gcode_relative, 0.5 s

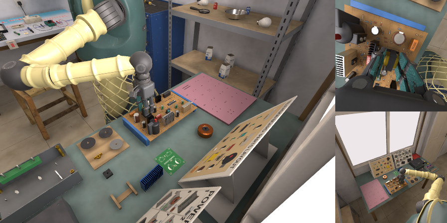R 396 -594 74, 0 0 -100, -84 54 0, 33. Base. Camera 644 -1177 629, -18 71 -68, 97 24 0

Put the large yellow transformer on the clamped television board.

G91 G1 X-1.1 Y0.5 Z-8.9 A0.0 B0.0 C0.0 S23.6
